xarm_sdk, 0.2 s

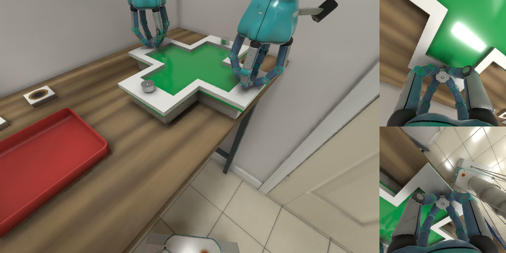R 437 -85 69, 0 0 -100, -87 50 1, 19, tips 0 -16 122, 16 0 122, 0 16 122, -16 0 122. L 596 146 69, 0 0 -100, -73 -68 0, 19, tips 0 16 122, 16 0 122, 0 -16 122, -16 0 122. Base. Head 5 49. Camera 154 7 242, 65 6 -76, 9 -100 0
right.set_servo_cartesian([437.0, -84.9, 69.3, 179.7, 0.1, -119.8])
right.set_gripper_position(127)
right.move_thumb(0.0, -16.0, 122.5)
right.move_index(15.7, 0.0, 122.1)
right.move_middle(0.0, 16.2, 121.8)
right.move_ring(-16.4, 0.0, 122.4)
left.set_servo_cartesian([596.0, 146.2, 69.3, 179.9, 0.2, -47.2])
left.set_gripper_position(126)
left.move_thumb(0.0, 16.2, 122.0)
left.move_index(16.3, 0.0, 121.7)
left.move_middle(0.0, -15.9, 122.2)
left.move_ring(-15.9, 0.0, 122.0)
base.move(0.0, 0.0, 0.0)
head.move(5.3, 49.4)

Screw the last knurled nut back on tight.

right.set_servo_cartesian([438.0, -84.9, 69.8, 179.6, 0.1, -147.5])
right.set_gripper_position(26)
right.move_thumb(0.0, -4.8, 116.9)
right.move_index(-1.3, 0.0, 113.2)
right.move_middle(0.0, 0.5, 113.9)
right.move_ring(2.0, 0.0, 112.8)
left.set_servo_cartesian([596.9, 145.9, 70.7, 179.9, -0.1, -74.5])
left.set_gripper_position(27)
left.move_thumb(0.0, 5.8, 116.7)
left.move_index(0.7, 0.0, 113.4)
left.move_middle(0.0, 1.8, 112.7)
left.move_ring(0.2, 0.0, 113.6)
